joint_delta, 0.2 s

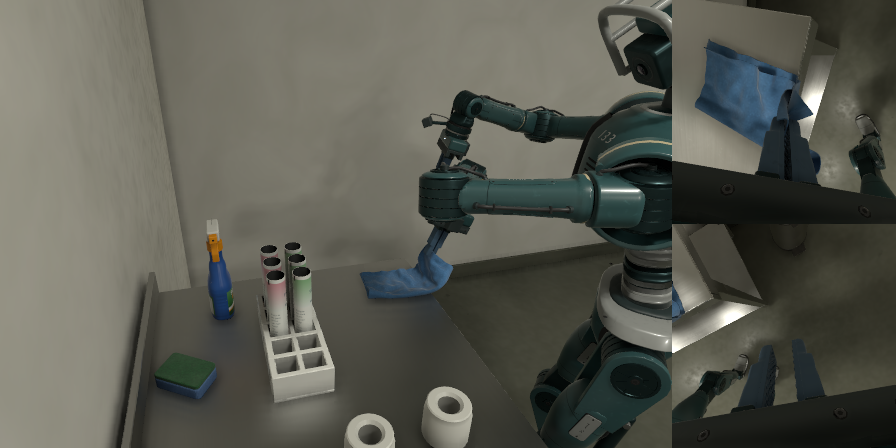R joints 71 40 -62 104 72 -94 27, 501 -148 183, 23 15 -96, 51 -86 0, 18. L joints 86 20 -103 107 66 -94 42, 431 82 77, 27 28 -92, -68 -62 -38, 3. Torso joints 486. Camera 131 1067 668, 45 -77 -46, -86 -50 0

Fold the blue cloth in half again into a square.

R500500500499500500500500 L509557551457582538382499
